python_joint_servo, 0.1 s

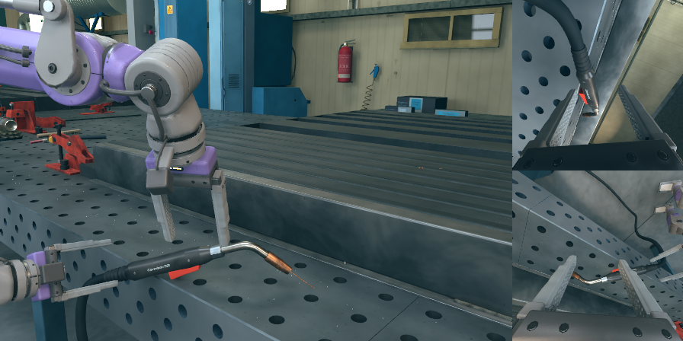R joints 16 36 94 23 87 -93, 611 -259 188, 9 36 -93, -97 26 0, 70. L joints -54 53 163 -85 97 29, 418 -45 47, 73 67 -13, -20 39 90, 68. Torso joints 330. Camera 667 -859 420, 4 97 -23, 100 -4 1
right.servo_j([0.278, 0.621, 1.643, 0.403, 1.517, -1.615])
right.gripper.move(0.070)
left.servo_j([-0.951, 0.932, 2.845, -1.491, 1.687, 0.498])
left.gripper.move(0.068)
torso.move(0.330)

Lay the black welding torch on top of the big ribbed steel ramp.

left.servo_j([-0.948, 0.939, 2.848, -1.495, 1.686, 0.490])
left.gripper.move(0.071)
